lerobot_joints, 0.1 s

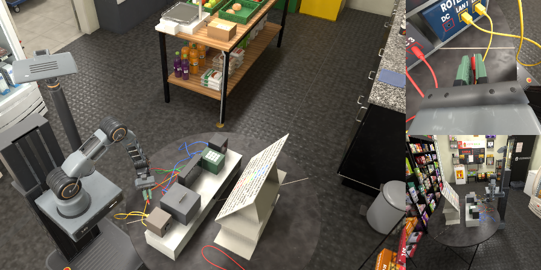R joints -81 57 111 -56 67 -23, 248 284 69, 69 -52 -50, -51 -84 17, 12. Torso joints 520. Base. Camera 1055 -322 1535, -42 56 -72, 79 61 1
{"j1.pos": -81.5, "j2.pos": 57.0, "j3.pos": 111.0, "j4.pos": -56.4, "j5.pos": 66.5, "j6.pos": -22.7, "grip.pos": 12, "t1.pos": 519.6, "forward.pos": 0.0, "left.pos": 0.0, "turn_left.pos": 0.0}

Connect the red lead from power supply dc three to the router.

{"j1.pos": -81.7, "j2.pos": 55.7, "j3.pos": 115.6, "j4.pos": -64.5, "j5.pos": 63.6, "j6.pos": -21.4, "grip.pos": 0, "t1.pos": 519.6, "forward.pos": -0.1, "left.pos": 0.0, "turn_left.pos": 0.0}
